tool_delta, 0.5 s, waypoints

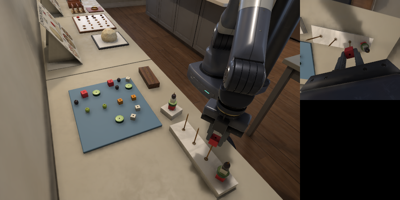R 216 444 336, 0 100 0, 81 0 -59, 26. Base. Camera 590, 3 66 75, 100 -5 0

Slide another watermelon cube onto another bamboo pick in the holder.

R500500507500500500497
